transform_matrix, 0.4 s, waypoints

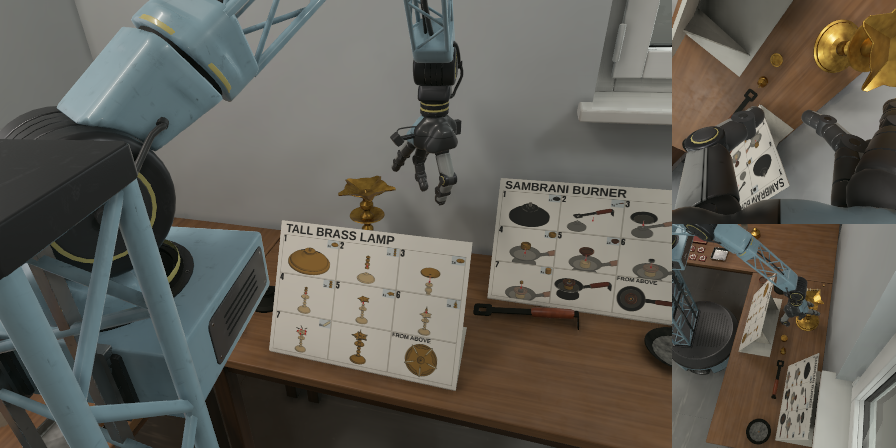R 746 -288 297, -1 0 -100, 84 54 0, 51, tips 0 -39 175, 30 124 157, 0 35 178, -30 125 157. Camera -279 -336 805, 83 23 -50, 22 -97 -7
matrix: -0.544 0.839 -0.006 0.746 0.839 0.544 0.004 -0.288 0.007 -0.003 -1.000 0.297; gripper: 0.051; thumb: 0.000 -0.039 0.175; index: 0.030 0.124 0.157; middle: 0.000 0.035 0.178; ring: -0.030 0.125 0.157

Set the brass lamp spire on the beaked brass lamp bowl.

matrix: -0.238 0.971 -0.009 0.721 0.971 0.238 0.000 -0.329 0.003 -0.009 -1.000 0.283; gripper: 0.052; thumb: 0.000 -0.038 0.175; middle: 0.000 0.037 0.178; ring: -0.030 0.125 0.156
